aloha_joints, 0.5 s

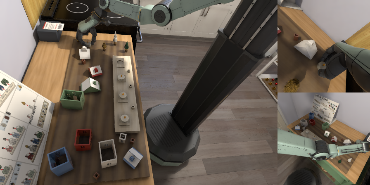R joints 60 41 42 31 -60 -57, 523 -555 36, 0 0 -100, 98 -22 0, 31, tips 19 30 149, 31 79 150, 8 81 150, -13 49 80. Torso joints 755. Base. Camera 765 324 695, -41 -47 -78, -86 49 15
[1.044, 0.724, 0.735, 0.536, -1.048, -0.997, 0.27, 0.019, 0.030, 0.149, 0.031, 0.079, 0.150, 0.008, 0.081, 0.150, -0.013, 0.049, 0.080, 0.755, 0.000, 0.000, 0.000]

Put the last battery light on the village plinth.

[1.044, 0.724, 0.735, 0.536, -1.047, -0.997, 0.12, 0.020, 0.043, 0.146, 0.030, 0.073, 0.149, 0.008, 0.075, 0.148, -0.013, 0.049, 0.076, 0.755, 0.000, 0.000, 0.000]
